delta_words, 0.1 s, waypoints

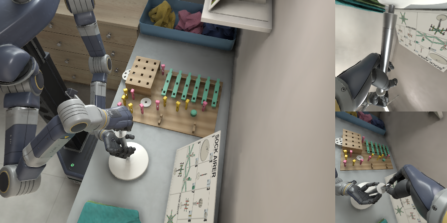R -135 769 396, 0 100 0, 81 0 59, 0, tips 17 35 124, 18 53 126, 6 45 63, -10 43 56, -22 42 51. L -111 912 398, 75 -66 -6, -5 -15 99, 29, tips 15 -25 124, 21 -69 125, 4 -69 125, -13 -69 122, -27 -72 109. Base. Camera 1893, 3 86 51, 100 -3 0

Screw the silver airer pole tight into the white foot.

R left 1 down 1 near 1 cw 16 open 1t503521492i503478490m500499500r500500500l501499501 L right 0 tipright 1 open 1t500500500i500500500m500500500r500500500l500500500 B501500500
